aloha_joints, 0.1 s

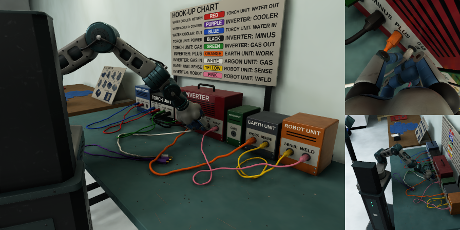R joints -5 112 54 83 -24 7 63, 195 -582 56, 25 -61 -75, -93 -38 -1, 5, tips 0 -12 158, -12 0 129, 0 12 155, 23 0 97. Torso joints 598. Base. Camera -663 -192 391, 92 -28 -28, -30 -95 -2
[-0.094, 1.947, 0.946, 1.453, -0.427, 0.129, 1.097, 0.03, 0.000, -0.012, 0.158, -0.012, 0.000, 0.129, 0.000, 0.012, 0.155, 0.023, 0.000, 0.097, 0.598, 0.000, 0.000, 0.000]

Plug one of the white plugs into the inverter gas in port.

[-0.071, 1.912, 0.962, 1.420, -0.426, 0.135, 1.109, 0.00, 0.000, -0.006, 0.157, -0.013, 0.000, 0.128, 0.000, 0.004, 0.151, 0.024, 0.000, 0.099, 0.598, 0.000, 0.000, 0.000]
